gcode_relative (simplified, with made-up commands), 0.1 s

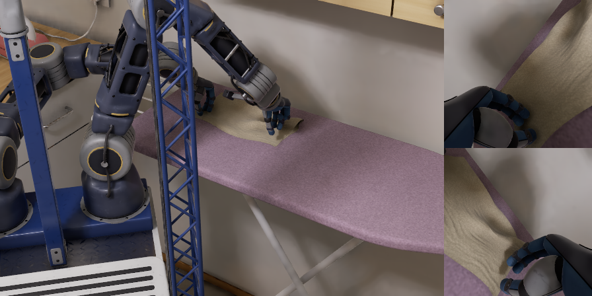R 325 -547 923, 2 -1 -100, 74 -68 2, 16, tips 10 24 105, 20 52 105, 5 53 105, -9 34 56. L 503 -396 893, 0 0 -100, -69 73 0, 13, tips 12 -25 104, 20 -52 106, 6 -51 105, -8 -34 55. Camera -1206 -165 1906, 82 -13 -55, -18 -98 -3

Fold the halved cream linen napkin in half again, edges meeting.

T1 G91 G1 X2.0 Y-0.7 Z3.1 A0.1 B0.2 C0.0 S14.1
T1 M100 (thumb) 0.9 0.5 0.4
T2 G91 G1 X0.0 Y0.0 Z0.0 A0.0 B0.0 C0.0 S13.0
T2 M100 (thumb) 0.9 -0.5 0.1
